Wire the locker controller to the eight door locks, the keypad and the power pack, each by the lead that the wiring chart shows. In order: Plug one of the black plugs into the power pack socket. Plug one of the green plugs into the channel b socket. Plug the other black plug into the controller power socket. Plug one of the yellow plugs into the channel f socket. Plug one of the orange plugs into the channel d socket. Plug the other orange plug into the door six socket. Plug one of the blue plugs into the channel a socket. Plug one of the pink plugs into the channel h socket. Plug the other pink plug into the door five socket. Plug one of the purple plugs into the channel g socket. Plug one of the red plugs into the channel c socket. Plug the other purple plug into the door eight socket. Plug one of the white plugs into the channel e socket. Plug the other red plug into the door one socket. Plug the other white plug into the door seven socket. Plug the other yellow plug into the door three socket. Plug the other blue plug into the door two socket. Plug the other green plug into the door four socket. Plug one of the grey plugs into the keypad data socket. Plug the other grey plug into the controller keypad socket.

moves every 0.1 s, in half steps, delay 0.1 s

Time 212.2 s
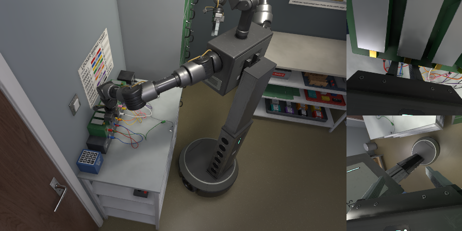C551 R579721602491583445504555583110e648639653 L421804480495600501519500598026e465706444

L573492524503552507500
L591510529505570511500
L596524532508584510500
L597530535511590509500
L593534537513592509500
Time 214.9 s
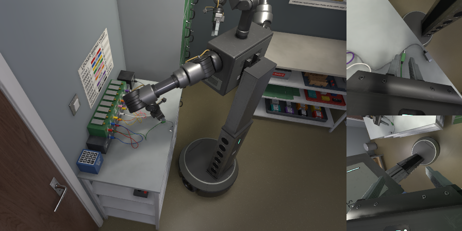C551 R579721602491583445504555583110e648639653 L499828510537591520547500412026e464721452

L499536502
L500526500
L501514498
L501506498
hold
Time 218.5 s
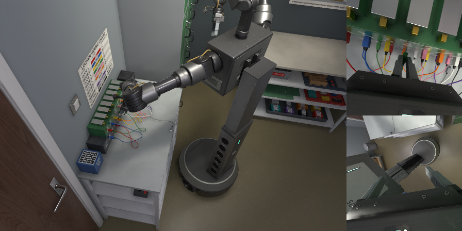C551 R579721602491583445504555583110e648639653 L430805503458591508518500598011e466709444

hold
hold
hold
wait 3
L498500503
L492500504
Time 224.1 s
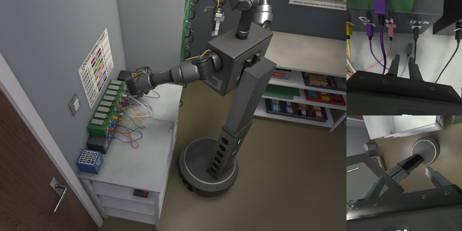C551 R579721602491583445504555583110e648639653 L452826559461591516537500593025e460734494

L486524503500502500500
L486530507499506502500
L487530513
L488522521
L492516526
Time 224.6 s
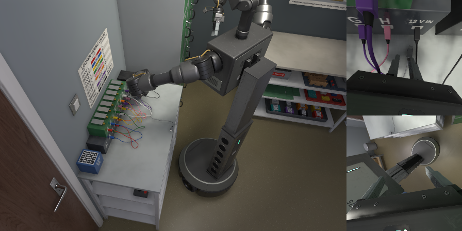C551 R579721602491583445504555583110e648639653 L449832560461591516539501592025e461736495

L496516521
L498518511
L499516504
L500512500
L498506499
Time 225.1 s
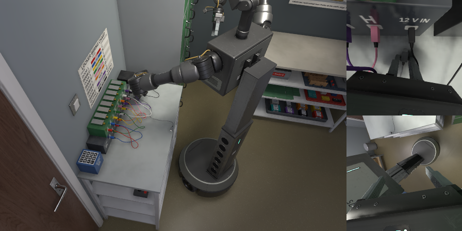C551 R579721602491583445504555583110e648639653 L448836565461591516539501592025e463739500

hold
hold
L500500500500500500475
hold
hold
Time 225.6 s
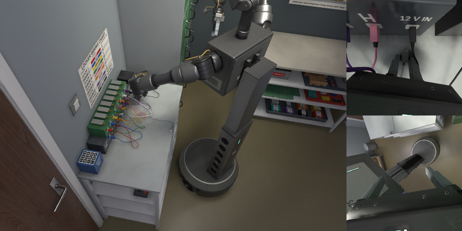C551 R579721602491583445504555583110e648639653 L448837565461591516539500592021e463740500

hold
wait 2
L510484492
L525466483500502500500e489480481
L549444477500506500500e486474474
L573428474502512501500e485470471
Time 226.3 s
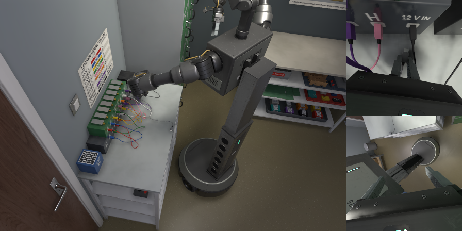C551 R579721602491583445504555583110e648639653 L450833563461590517540500592016e462738497

L582412470505524503500e483464460
L581400467509534508500e483460450
L569394454512540508500
L549396441512542508500
L526406421511538505500
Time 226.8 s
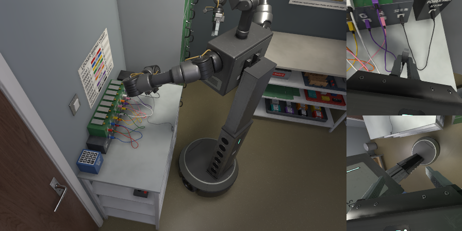C551 R579721602491583445504555583110e648639653 L470809554462587532561497579016e458728484

L505418402509532501500
L493430387506524499500
L484438379506518499500
L476456374
L468470366503500499500
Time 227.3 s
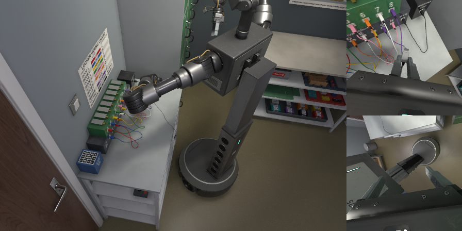C551 R579720601491583445504555583110e648639653 L472788527472584546579493560016e469707438

L466482363500492500500e599402400
L468488364498488499500e596420424
L466498363498484499500
L467508361498482499500
L467516365497480501500
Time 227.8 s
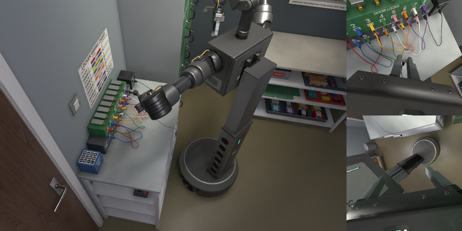C551 R579721602491583445504555583110e648639653 L463784490469584544575493566016e494683413

L466526370496476499500e543480478
L467534373494474498500
L466540377494472498500
L463546382494472498500
L458550386494472498500
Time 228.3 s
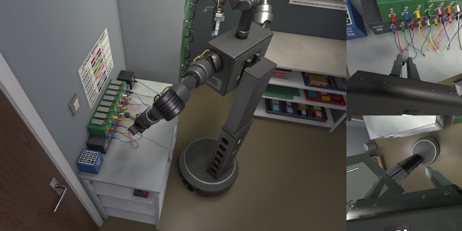C551 R579721602491583445504555583110e648639653 L454791455461586533558495581016e505678408

L451558393492472497500
L441564401492470494500
L429572412492468494500
L421576424492470494500
L413574447493474496500e412570564
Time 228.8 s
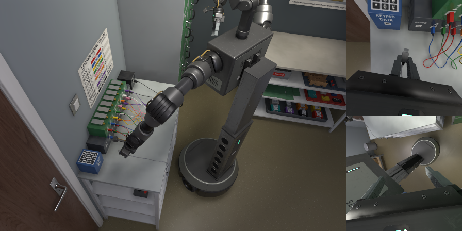C551 R579720601491583445504555583110e648639653 L440807426458589518534498594016e495688411

L409568474495478497500e412572576
L417558495497486498500
L432544505499492502500
L457526507499496502500e478544533
L478514505
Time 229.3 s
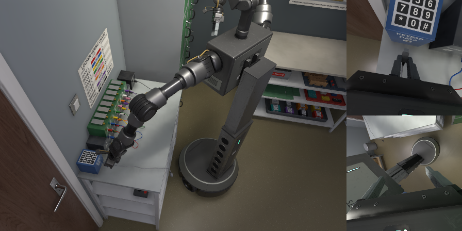C551 R579721602491583445504555583110e648639653 L417824419458591508519500598016e476707429

L493506500
hold
hold
hold
hold
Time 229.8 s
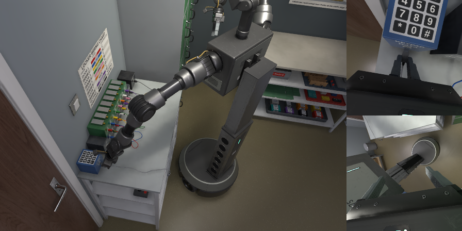C551 R579720601491583445504555583110e648639653 L414826420458590507518500598016e475710431

hold
hold
hold
L496498502
L491496503
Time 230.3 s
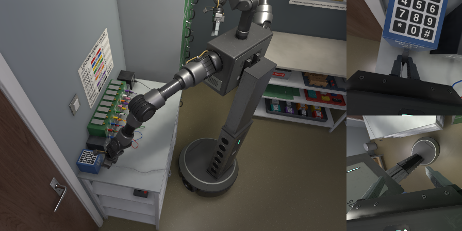C551 R579721601491583445504555583110e648639653 L414826420458590507518500598016e475710431

L486498503
L483498503
L483496503
L481496504
L475496505
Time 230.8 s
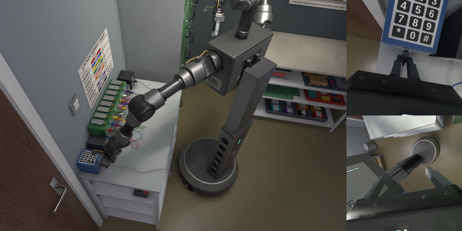C551 R579721601491583445504555583110e648639653 L412826420460591507518500598016e474711432

L472498506
L476498503
hold
L483498503
L489498502
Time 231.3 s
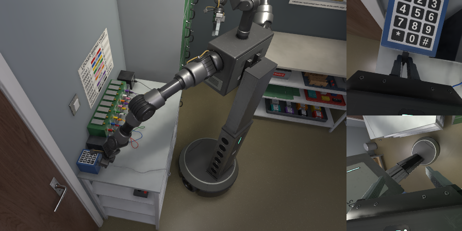C551 R580720602491583445503555583110e648639653 L411826420461592507518500598016e473713433

L493498503
L496498502
L496498502
L496498502
hold
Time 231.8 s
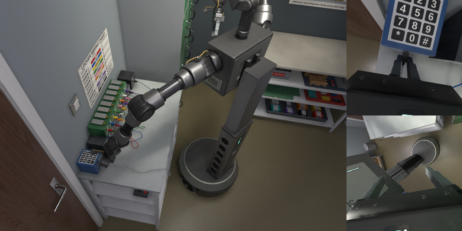C551 R579720601491583445504555583110e648639653 L411826420459591507518501598016e474711432

hold
L495500504502498501500
L495500504502496501500
L495500504501496503500
L493500503
L485498505
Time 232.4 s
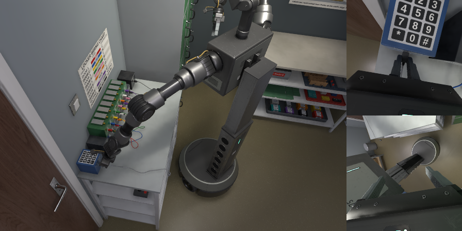C551 R579721602491583445504555583110e648639653 L411826420459591506516500599016e474712432

L478498505
L476498503
hold
L486498500
L494498501
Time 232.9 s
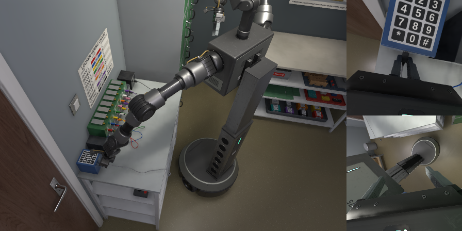C551 R580720601491583445503555583110e648639653 L411826420460592507516500599016e473712433

L497498501
L501498498
hold
hold
hold
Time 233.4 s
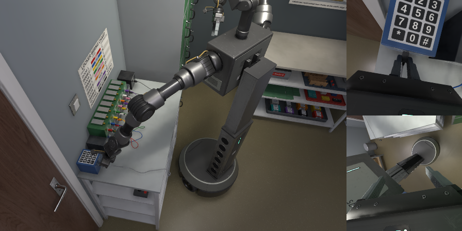C551 R579721602491583445504555583110e648639653 L411826420458591507516500599016e474711432

L499498502500500500515
R500500500 L500498500500500500513
hold
L502498501
L503498502
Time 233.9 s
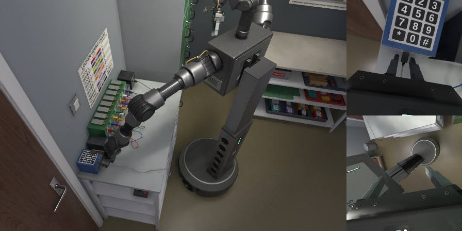C551 R579721602491583445504555583110e648639653 L411826420458591506516500599029e474711432

L509484501500502500500
L522470500500508500500
L543464497499526497500
L561468495499548494495
L578484494497570491500
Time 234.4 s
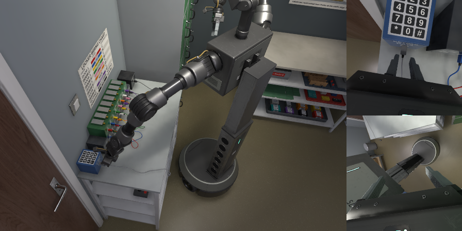C551 R579721602491583445504555583110e648639653 L417820420461591511529501596029e477704427

L589500496495584489500
L592506496494590491506
L593506497491592492500
L592506498490592493500
L588504498490592493500
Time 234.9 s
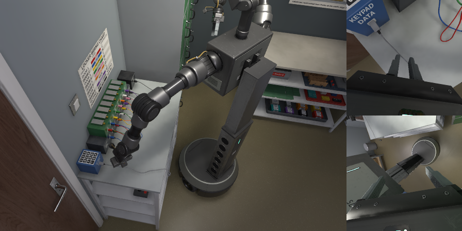C551 R579721601491583445504555583110e648639653 L441820419485595527589501546024e481699423

L583504497489592495500
R502500501 L583506497488592500500
L584508500489592502500
L584506500489592502500
L582506499489592505500
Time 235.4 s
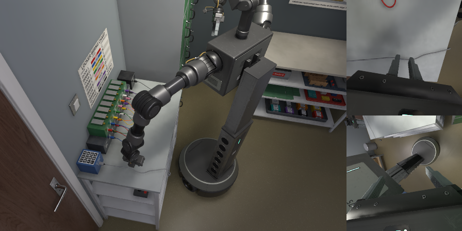C551 R579721602491583445504555583110e648639653 L464821418507598520593501462024e481695422

L582506496491592506500
L585508494492590509500
L585510494493586510500
L576512497496574507500
L565514500498562506500
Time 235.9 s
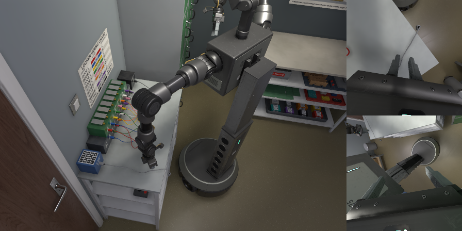C551 R579721602491583445504555583110e648639653 L487824417510599504535500406024e481691422

L543516500499540504500
L524516499499522502500
L512510500499510502500
hold
hold
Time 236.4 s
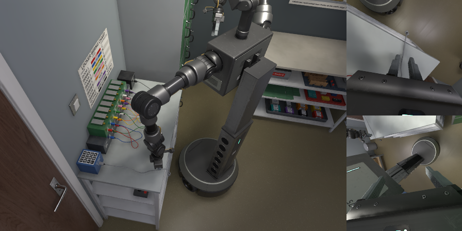C551 R579721602491583445504555583110e648639653 L495827417507600500508500400024e480695423

hold
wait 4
L499518502500496500500
L498538503500492500500
L497548505
L496544502500496500500
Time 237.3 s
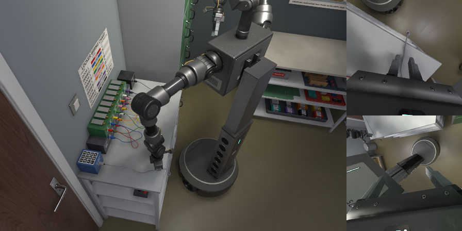C551 R579721602491583445504555583110e648639653 L495831418507600501512500401024e480700424

L497532501
L501518498
hold
L503502499500500500476
hold
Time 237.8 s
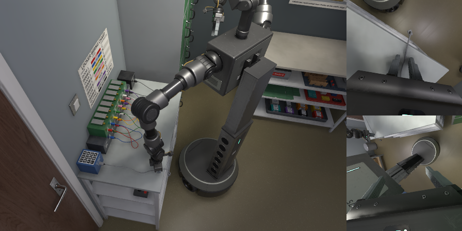C551 R579721602491583445504555583110e648639653 L494838418507600501513500401024e479707425

hold
hold
hold
hold
hold
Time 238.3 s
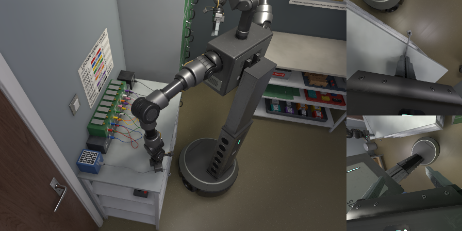C551 R579721601491583445504555583110e648639653 L494838418507600501514500401002e479707425

hold
L499488502501500498500
L497472501501500496500
L497454498502500494500
L500444500502500494500
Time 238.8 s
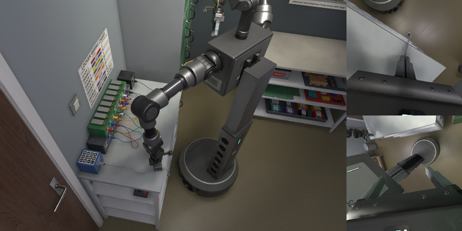C551 R579721601491583445504555583110e648639653 L494834418509600501514500401002e479704424

L500438500500500493500e514436486
L498438503499500490500e521436483
L495442504498500489500e517444489
L491446503495500489500e513452494
L478454507492498490500
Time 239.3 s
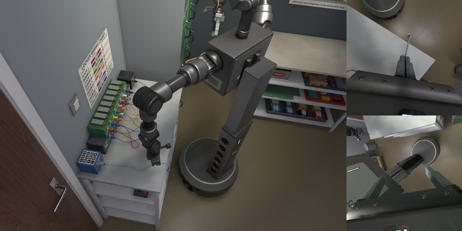C551 R579720602491583445504555583110e648639653 L493818418517599500513498401002e483687421

L465466513489498491500
L455482518486496493500
L448498521483496496500
L448514521484496499500
L452526519483496501500
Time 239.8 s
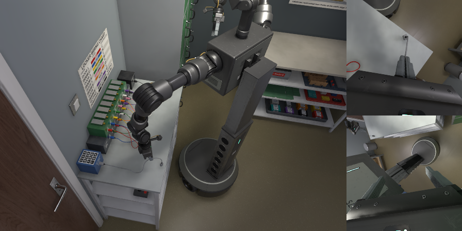C551 R579721602491583445504555583110e648639653 L482812422523597489516485402002e483684422

L458536516483496503500
L464540515485496505500
L466544516487496506500
L466546516487496506500
L467546517488496507500
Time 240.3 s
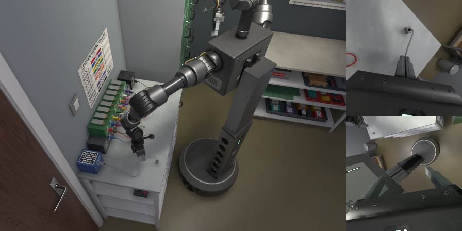C551 R579721602491583445504555583110e648639653 L471823427521595477521473406002e477698426

L470546516489496505500
L472542513491494506500
L475536510494496506500
L482524505495498504500
L491512503
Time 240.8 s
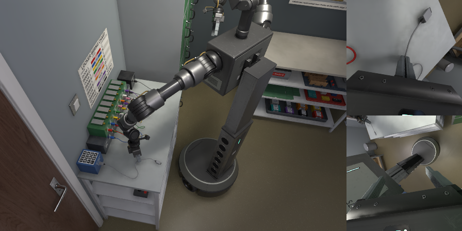C551 R579721602491583445504555583110e648639653 L464834430517594470526467409002e474713433

L496504502
hold
hold
hold
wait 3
L500500500500498500529
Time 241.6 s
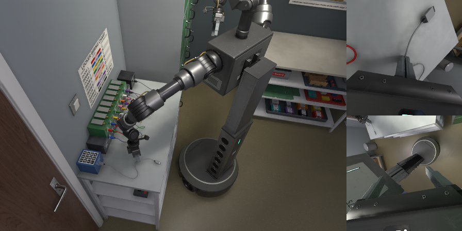C551 R579721602491583445504555583110e648639653 L463835430517594470526466410002e473715434

hold
hold
hold
hold
hold
L502490501500502500500
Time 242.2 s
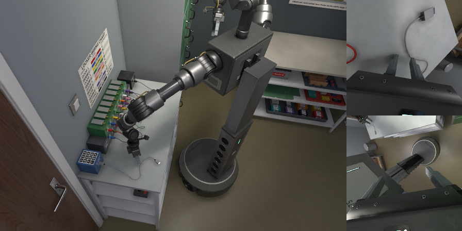C551 R579721602491583445504555583110e648639653 L463835430517594470527466410031e473715434

L503474499
L508460498504504498500
L519450496510510492500
L539456495518520483500
L564468497526532472500
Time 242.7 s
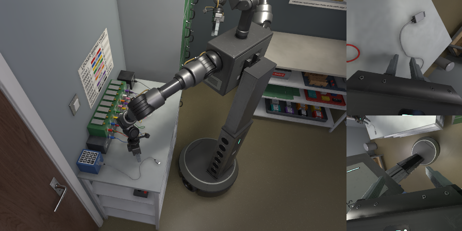C551 R579721602491583445504555583110e648639653 L465827430518594472523468408031e474707430

L578484501530540462500
L582494499529546457500
L575500499523544458500
L564506501517538463500
L547512502510528473500
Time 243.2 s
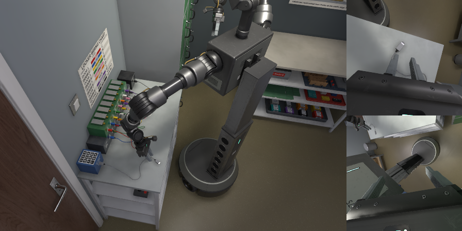C551 R579721602491583445504555583110e648639653 L484823429542589484480491402031e476703428

L525518502504516483500
L512518500
L504510501501502498500
hold
hold
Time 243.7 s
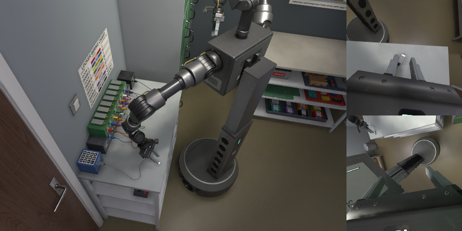C551 R579721602491583445504555583110e648639653 L491826430551584481465500406031e475710431

hold
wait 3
L498506503501512506500
L497514505503524509500
L498524506506532513500
L500534507507534514500
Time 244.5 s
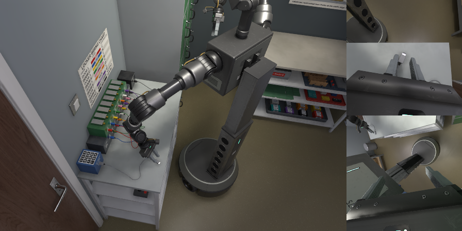C551 R579721602491583445504555583110e648639653 L491828430546586478457500410031e475710431

L499536504506526509500
L502532501504514505500
L502522501
L500512500501502503469
hold
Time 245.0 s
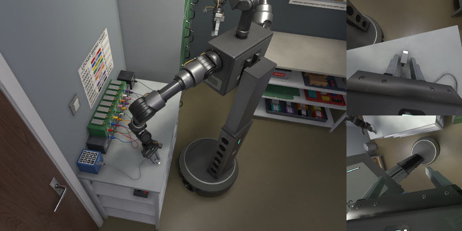C551 R579721602491583445504555583110e648639653 L491836431535590474441500419031e475715432

L502500501500500500500
hold
L500500500
hold
L500498500
L499480502500496500500
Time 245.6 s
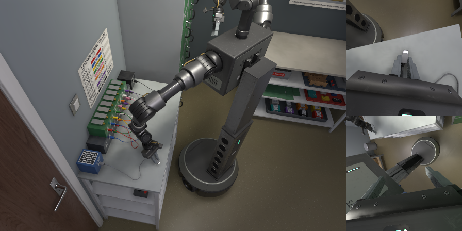C551 R579721602491583445504555583110e648639653 L491837431535590474440500420016e475715432

L492460504500490500500
L477444509499468497500
L460436514499442497500
L446440517499422497500
L439448517501410496500
